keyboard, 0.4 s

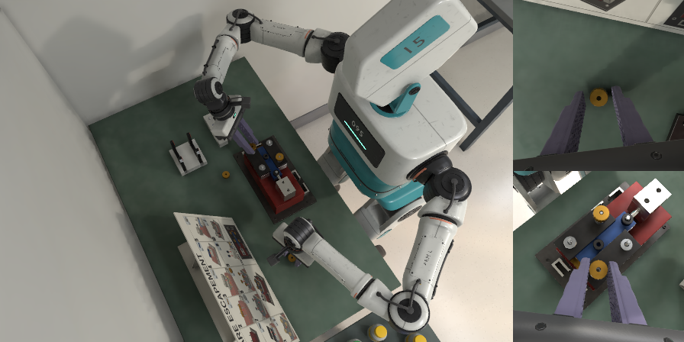R -30 1151 625, 42 89 -16, -36 0 -93, 25. L 93 1275 307, 0 100 0, -75 0 66, 38. Base. Camera 2118, -1 91 42, 100 1 0

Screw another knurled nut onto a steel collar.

R> f2 x24 L> f8 w1
